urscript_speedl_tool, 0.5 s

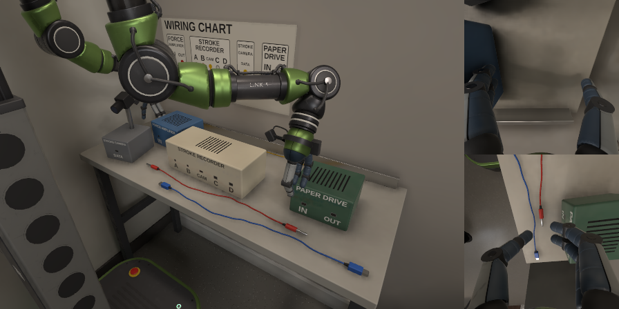R 141 415 536, 1 100 1, 57 -1 82, 28, tips 0 -23 145, 12 22 147, -12 22 147. L -358 507 1139, -1 100 1, -77 -1 64, 126, tips 0 75 145, 12 -78 145, -12 -78 144. Base. Camera 561, -1 52 86, 100 2 0

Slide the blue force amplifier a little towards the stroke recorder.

speedl(in_tool([-0.001, -0.002, 0.124, 0.03, 0.00, 0.03]), a=5) # right
rq_move(198) # right
set_thumb([0.000, 0.000, 0.000]) # right
set_index([0.000, 0.000, 0.000]) # right
set_middle([0.000, 0.000, 0.000]) # right
speedl(in_tool([0.000, 0.028, -0.117, 0.00, 0.00, 0.00]), a=5) # left
rq_move(0) # left
set_thumb([0.000, 0.000, 0.000]) # left
set_index([0.000, 0.012, 0.004]) # left
set_middle([0.000, 0.014, 0.006]) # left
set_base([0.000, 0.000, 0.000])
